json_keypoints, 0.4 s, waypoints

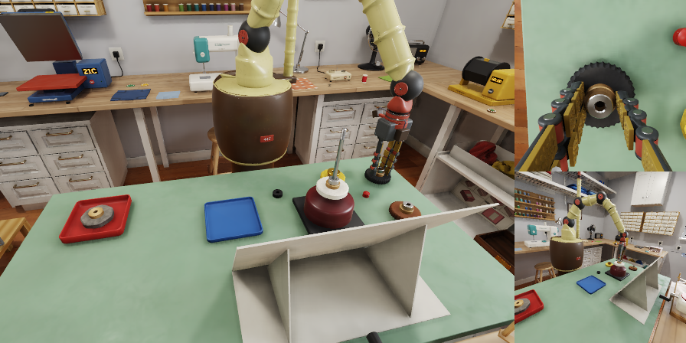R 587 262 43, 0 0 -100, 0 -100 0, 35. Base. Camera 1150 -380 547, -77 28 -57, 33 94 0
{"arm": {"points": [586.8, 262.1, 163.5, 586.8, 289.5, 43.5, 587.0, 234.7, 43.5]}, "base": [0.0, 0.0, 0.000]}

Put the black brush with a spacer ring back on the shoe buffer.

{"arm": {"points": [588.6, 258.9, 214.5, 588.9, 281.4, 94.5, 587.9, 235.8, 94.6]}, "base": [0.2, -0.2, 0.000]}
